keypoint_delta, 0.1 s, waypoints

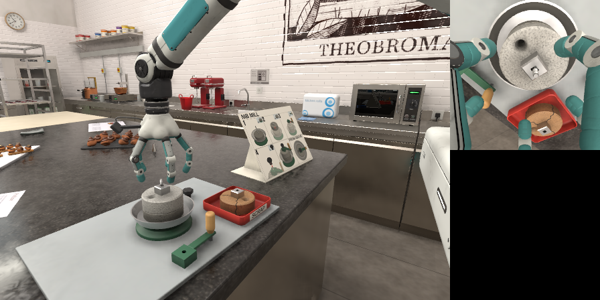R -166 232 635, 0 100 0, 64 0 77, 104, tips 0 -60 146, 57 -19 146, 35 49 147, -36 49 146, -58 -19 147. Camera 411, 0 27 96, 100 1 0

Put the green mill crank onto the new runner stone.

R521496455521500525480499475t500513500i483506500m489485500r511485500l518505500
